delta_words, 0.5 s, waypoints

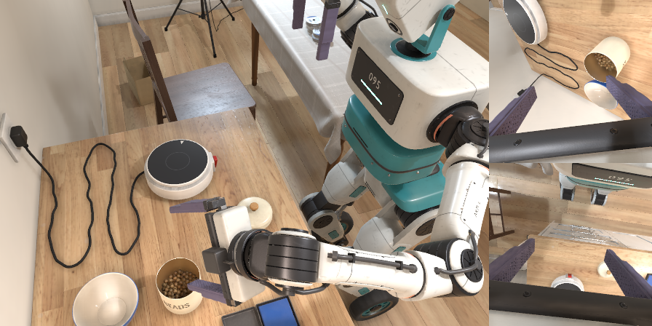R 147 451 781, 0 100 0, 29 0 -96, 128. L -101 594 330, -62 66 43, 22 67 -71, 128. Camera 1689, 0 75 66, 100 0 0

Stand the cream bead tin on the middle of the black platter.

R right 0 tipaway 0 L left 31 down 20 away 13 tipnear 21 cw 3 tipright 9
